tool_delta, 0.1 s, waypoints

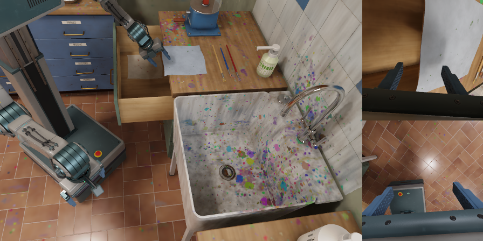R -219 831 293, 0 100 0, -59 0 -81, 110. L -9 913 992, 56 83 8, 82 -56 13, 70. Camera 1795, 8 82 57, 100 -10 0

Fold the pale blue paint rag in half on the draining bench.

R500500499500500500500 L499485503470501500497
